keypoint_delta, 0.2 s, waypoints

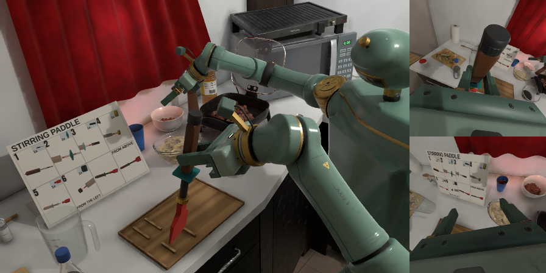R -161 560 1233, -73 65 20, 26 0 97, 96. L -62 409 627, -81 36 45, 49 0 87, 26. Base. Camera 1801, -4 51 86, 100 8 0

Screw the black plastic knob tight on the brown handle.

R500499501501501498499501499 L500500500488499477513499522 B476441579
